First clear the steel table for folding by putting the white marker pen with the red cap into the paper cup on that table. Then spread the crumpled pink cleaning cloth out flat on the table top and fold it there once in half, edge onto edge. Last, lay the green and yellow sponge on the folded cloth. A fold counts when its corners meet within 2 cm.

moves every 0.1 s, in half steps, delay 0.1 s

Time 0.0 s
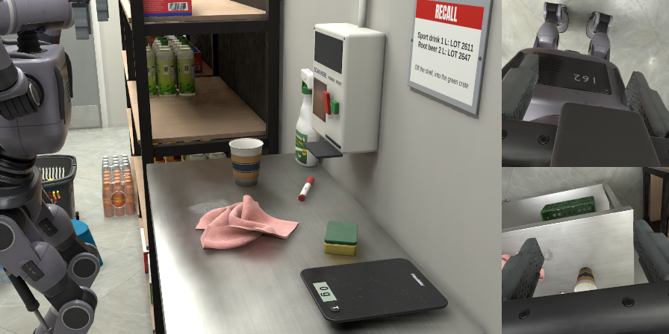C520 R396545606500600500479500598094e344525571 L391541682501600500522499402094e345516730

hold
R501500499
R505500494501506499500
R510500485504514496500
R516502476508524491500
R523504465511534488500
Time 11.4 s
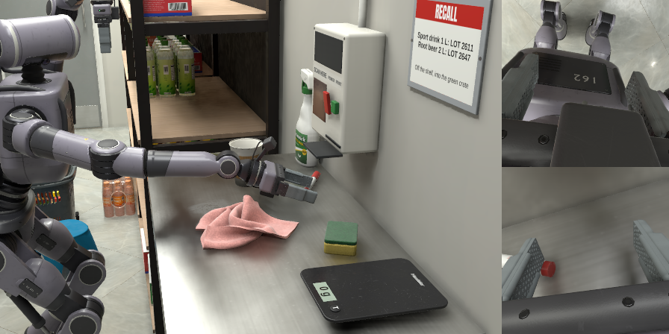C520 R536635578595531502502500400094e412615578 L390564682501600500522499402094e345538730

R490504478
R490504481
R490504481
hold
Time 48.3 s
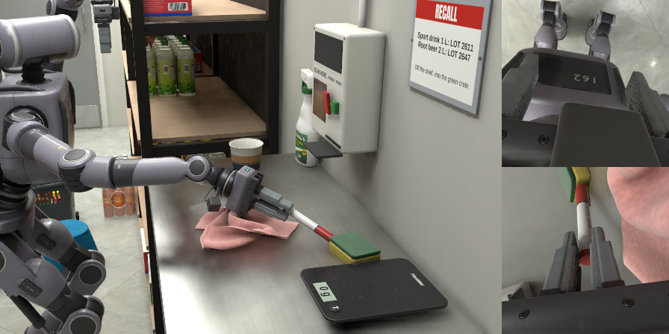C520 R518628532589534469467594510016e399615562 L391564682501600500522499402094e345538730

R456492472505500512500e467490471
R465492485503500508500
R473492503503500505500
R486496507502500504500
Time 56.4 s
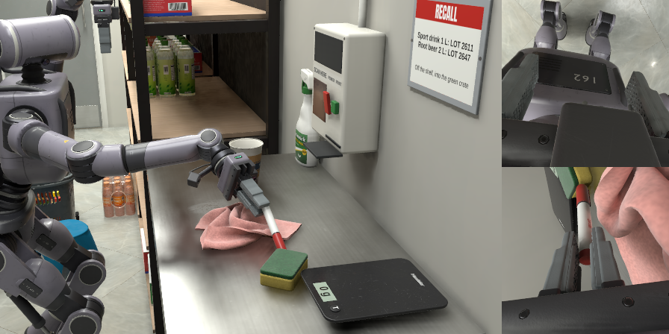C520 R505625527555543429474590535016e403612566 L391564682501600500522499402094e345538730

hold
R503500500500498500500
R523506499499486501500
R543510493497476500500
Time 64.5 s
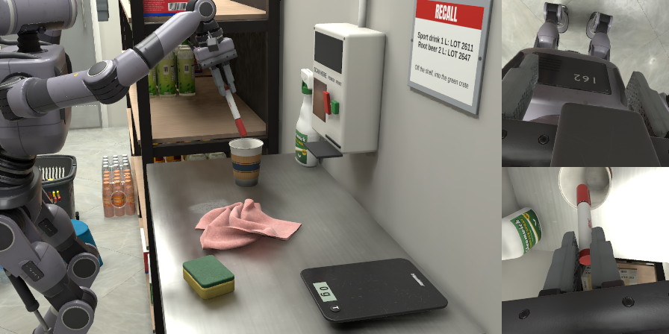C520 R483582616529596504409529469016e414569586 L391541682501600500522500402094e345516729

R501506499
R508530494500494506500
R515556489501488511500
R518568489501486514500
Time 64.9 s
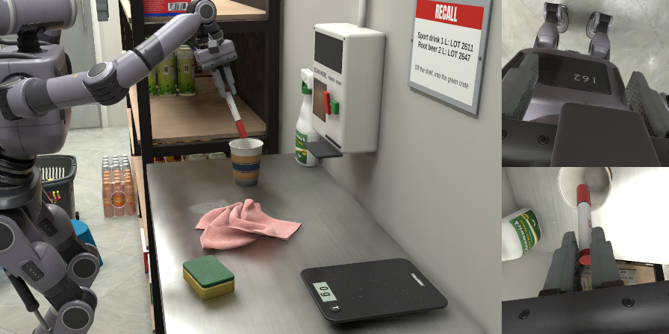C520 R484585615528596504409527468016e414570586 L390541682501600500522499402094e345516729

R516566490499488513500
R512558492499490510500
R511550494499492507500
R511544494498494506500
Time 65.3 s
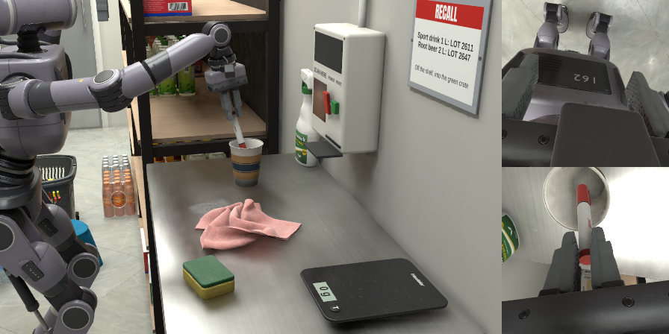C520 R487599613518598507411519459016e416575588 L391541682501600500522499402094e345516729

R510538495499496504500
R507534495500496503500
R505532497500496503500
R504520498
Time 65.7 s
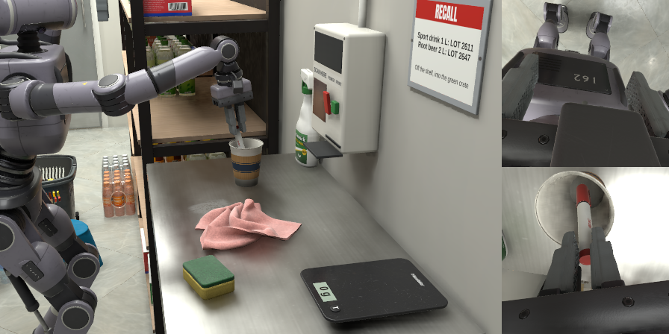C520 R490608612514599507412515456016e417578590 L391541682501600500522499402094e345516729

R503506500
hold
hold
R500500500500500500520
hold
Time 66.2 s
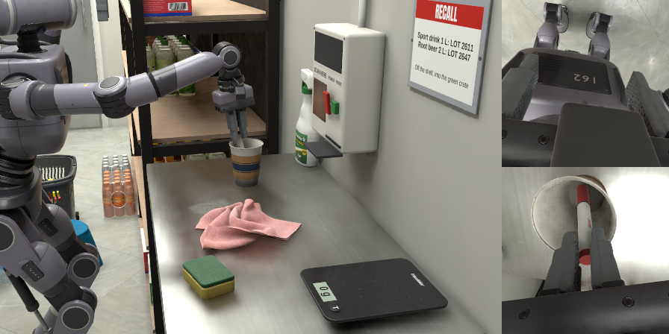C520 R490611612513599507412514455016e417579590 L391541682501600500522499402094e345516730

hold
hold
hold
hold
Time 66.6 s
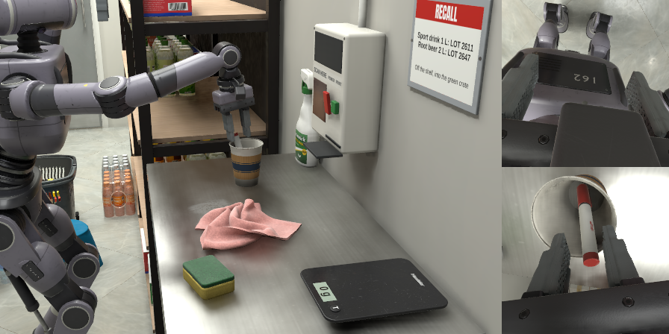C520 R490611612513599507412514455036e417579590 L391541682501600500522499402094e345516729

hold
R496458499
R491418495500500500464
R492420485497496500500
R494448471496492499500
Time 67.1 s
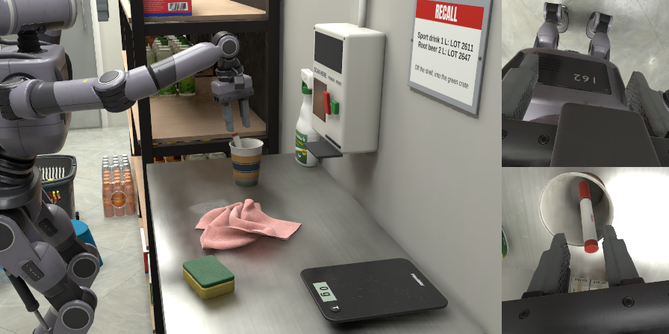C520 R489602611513599507412515455036e417574592 L391541682501600500522500402094e345516729

R501490448490482496500
R502526425485472492500
R503546418482468490500
R505550413481468491500
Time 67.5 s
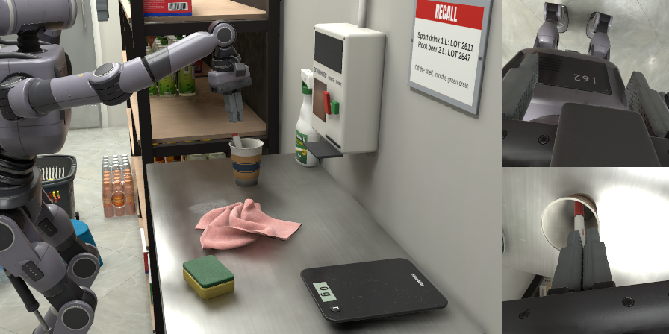C520 R489598600515599501419513442000e415572588 L391541682501600500522499402094e345516730

R505550413481468491500
R506550415482466490500
R505552413482466490500
R505552416483468493500
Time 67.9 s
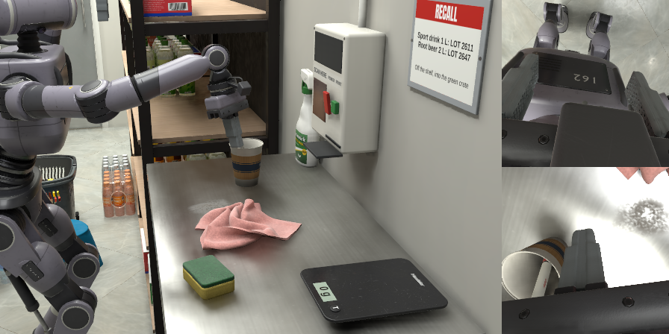C520 R490609581524597492438509422000e409579574 L391541682501600500522499402094e345516730

R505552422483468493500
R506554433484470491500
R503558452490482494500
R501562472497494497500
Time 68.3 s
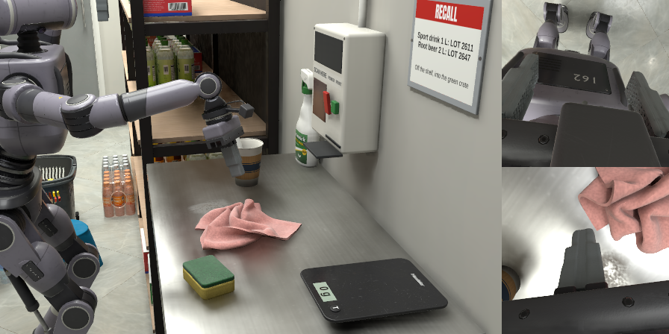C520 R491622564533594486459501409000e403585565 L391541682501600500522499402094e345516730

R499566489499498499500
R500562497
R500538500
hold
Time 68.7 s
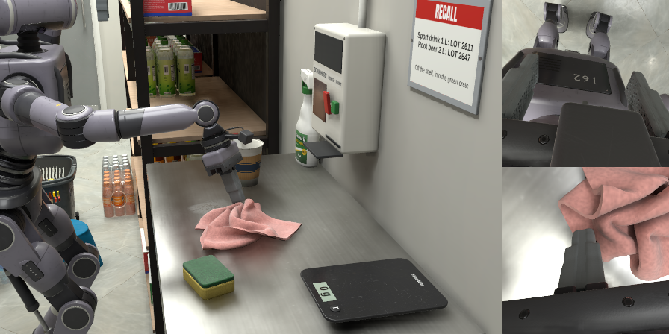C520 R491636560534593486462500408000e401590563 L391541682501600500522499402094e345516730

hold
hold
R500502500
R500506500
R500508500
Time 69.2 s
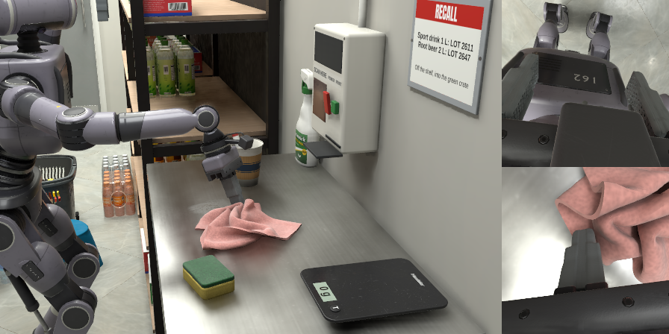C520 R491637560534593486462500408000e401591563 L391541682501600500522499402094e345516730

R500510500
R500512500
R500510500
R500510500
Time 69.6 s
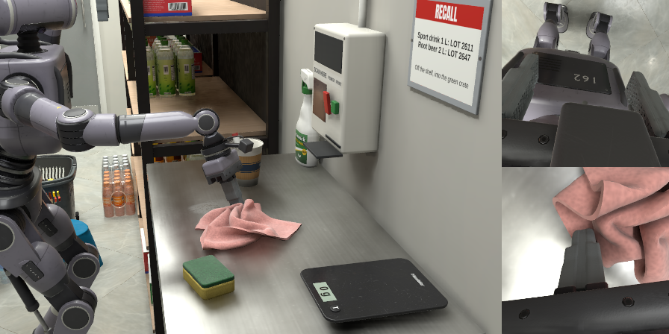C520 R491639560534593486462500408000e401592563 L391541682501600500522499402094e345516729

R500510500
R500512500
R500500500
hold
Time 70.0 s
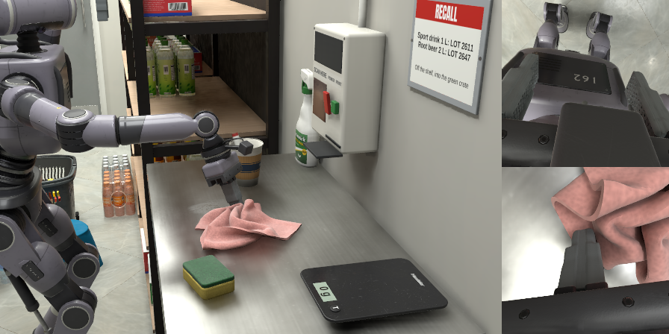C520 R491640560535593486461500408000e400592563 L390541682501600500522499402094e345516729

hold
hold
hold
hold
R501502517507500501500
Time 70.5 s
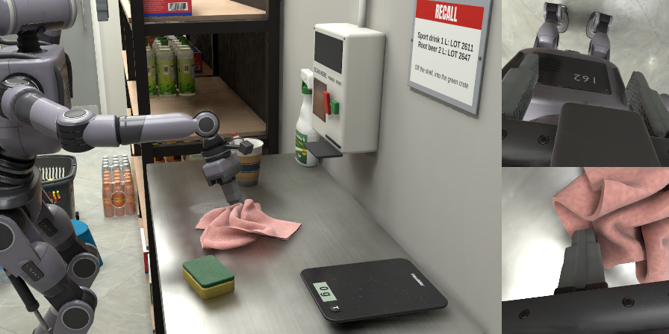C520 R491640560534593486462500408000e401592563 L391541682501600500522499402094e345516730

R504504544520498502500
R508502560528496501500
R508500566531494501500
R507496568533494502500
